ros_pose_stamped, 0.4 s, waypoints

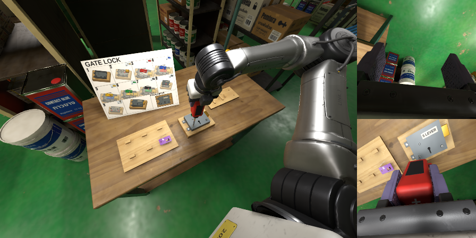R 395 -289 241, 23 -12 -96, -48 -88 0, 42. L 46 519 444, 0 0 -100, 0 100 0, 94. Base. Head -39 58. Camera 213 -44 581, 41 -34 -85, -64 -77 0
right_pose: {position: {x: 0.3948, y: -0.2888, z: 0.2408}, orientation: {x: 0.960, y: -0.246, z: 0.130, w: 0.032}}
right_gripper: {position: 0.0419}
left_pose: {position: {x: 0.0463, y: 0.5187, z: 0.4439}, orientation: {x: 0.000, y: 1.000, z: 0.000, w: 0.000}}
left_gripper: {position: 0.0940}
base: {forward: 0.0000, left: 0.0000, turn_left: 0.000}
head: {pan: -0.689, tilt: 1.014}

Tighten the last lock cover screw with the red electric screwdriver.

right_pose: {position: {x: 0.3947, y: -0.2888, z: 0.2338}, orientation: {x: 0.959, y: -0.248, z: 0.132, w: 0.034}}
right_gripper: {position: 0.0281}
left_pose: {position: {x: 0.0459, y: 0.5191, z: 0.4442}, orientation: {x: 0.000, y: 1.000, z: 0.000, w: 0.000}}
